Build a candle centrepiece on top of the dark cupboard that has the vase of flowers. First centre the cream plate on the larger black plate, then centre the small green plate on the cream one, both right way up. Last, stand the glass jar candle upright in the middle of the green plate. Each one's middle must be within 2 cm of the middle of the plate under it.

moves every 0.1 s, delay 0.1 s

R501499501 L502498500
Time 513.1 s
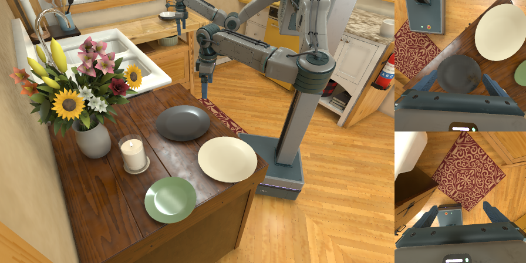C544 R473645646500600500521500598110e555624628 L510633452500600500479500402110e583583397

L503501497498500501500
L504505493496500501484
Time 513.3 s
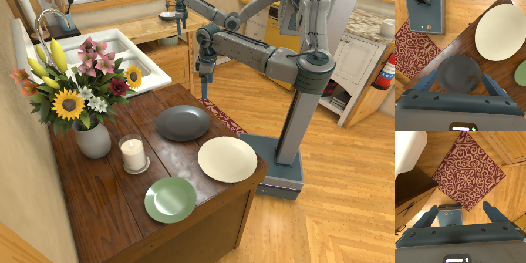C544 R473645646500600500521500598110e555624628 L510634451500600500479500402110e583583397

L505512486491501502500
L507520479486501503463
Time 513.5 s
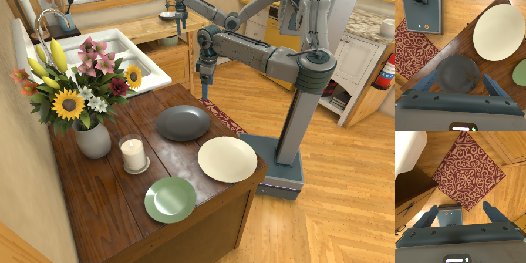C544 R473645646500600500521500598110e555624628 L511636449499600495479495402110e584582397

L509526471482502504500
L511528466480502505460
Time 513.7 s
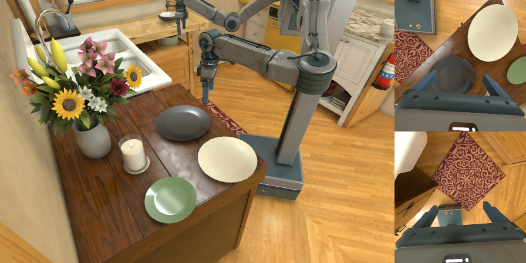C544 R473645646500600500521500598110e555624628 L512641444497599485478484404091e585585397

L513528463480502505461
L514526462479502505463
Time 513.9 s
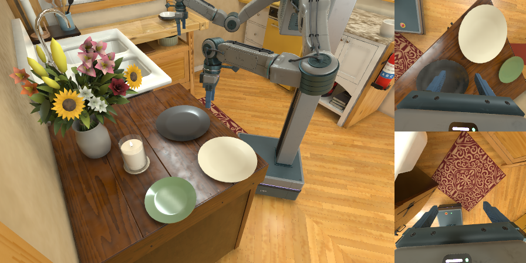C544 R473645646500600500521500598110e555624628 L514646438494596472477472407052e588584396

L514525461479503505500
L515524460479503506497
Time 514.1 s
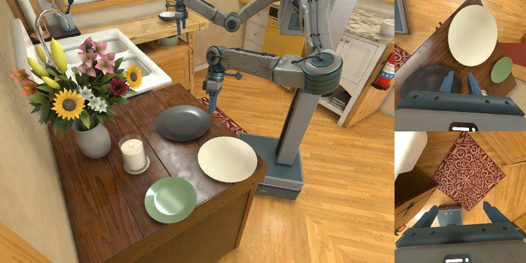C544 R473645646500600500521500598110e555624628 L516650432491593463477462410033e589583396

L516523459479503506500
L518522459479503506500
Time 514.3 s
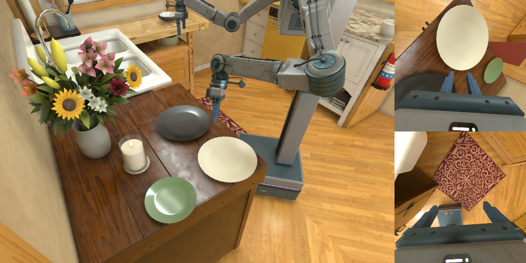C544 R473645646500600500521500598110e555624628 L519656423486585449477447418030e593584395

L519521459480503506500
L520519458480503507500
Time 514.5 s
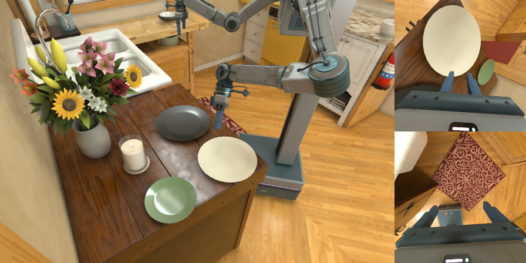C544 R473645646500600500521500598110e555624628 L522660416482577439477436426030e597586396

L520518459480503507500
L520516462480504507500
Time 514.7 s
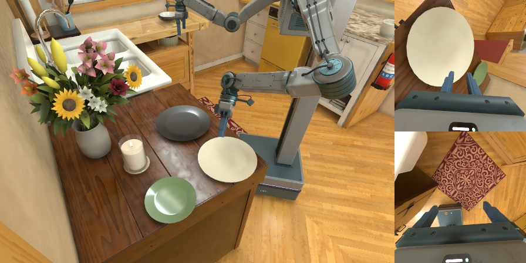C544 R473645646500600500521500598110e555624628 L524663410479570432479429433030e599587395

L517513469484503506500
L513508478488503505500
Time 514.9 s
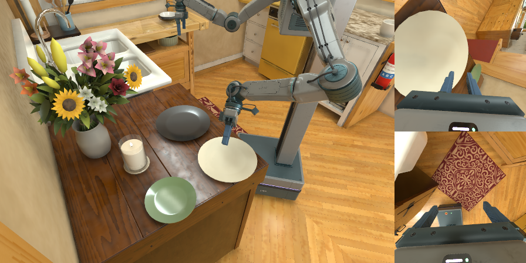C544 R473645646500600500521500598110e555624628 L528667402474559423480419444030e608593397

L507504488492501503500
R501499501 L504501495
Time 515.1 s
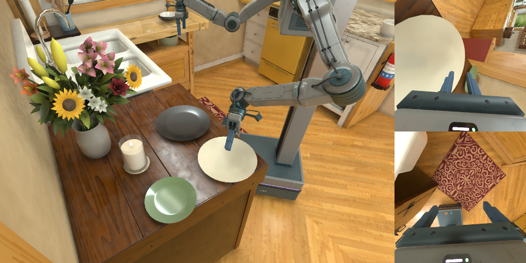C544 R473645645500600500521500598110e555624628 L530669399472554421482416449030e611595398

hold
hold
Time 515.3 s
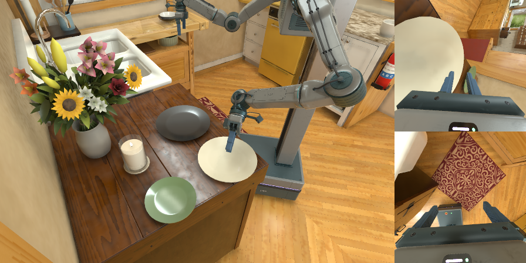C544 R473645646500600500521500598110e555624628 L530669398472553420482415450030e612597399

hold
hold
hold
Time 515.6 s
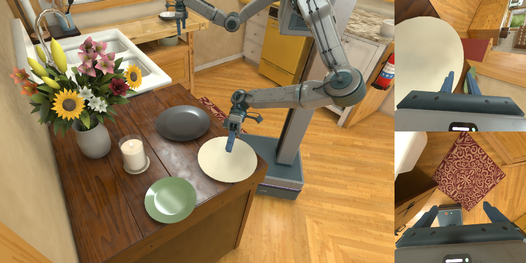C544 R473645645500600500521500598110e555624628 L530669398472553420482415450030e612597399

hold
L502497501
L502496502
